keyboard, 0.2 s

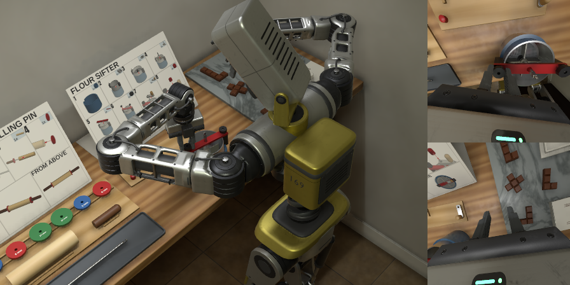R 9 1284 1618, -22 94 26, 76 0 65, 36. L -158 1327 1312, 0 100 0, 94 0 33, 24. Base. Camera 1475, -4 71 71, 100 6 0

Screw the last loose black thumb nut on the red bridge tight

L> f1 e23 x10
